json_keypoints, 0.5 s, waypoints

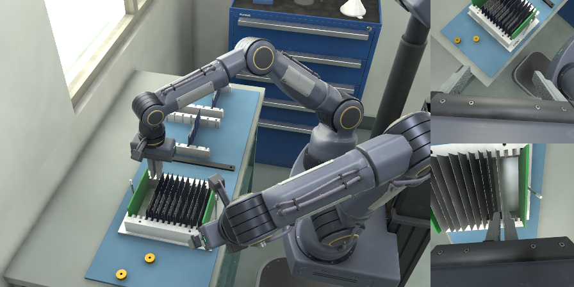R 541 99 141, 0 1 -100, 100 -1 0, 6. L 310 352 272, 33 -42 -85, -79 -61 0, 110. Base. Camera 197 908 1058, 16 -72 -68, -98 -22 0
{"right": {"points": [540.2, 97.4, 261.2, 527.5, 98.7, 141.2, 553.5, 98.5, 141.2]}, "left": {"points": [270.7, 402.6, 373.3, 258.5, 312.1, 271.9, 361.0, 391.9, 271.5]}, "base": [0.0, 0.0, 0.000]}

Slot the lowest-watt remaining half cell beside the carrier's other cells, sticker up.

{"right": {"points": [527.6, -54.5, 282.8, 507.6, -53.4, 162.8, 547.6, -53.7, 162.8]}, "left": {"points": [270.8, 402.1, 373.4, 258.5, 311.7, 271.9, 361.1, 391.6, 271.6]}, "base": [0.0, 0.1, 0.000]}
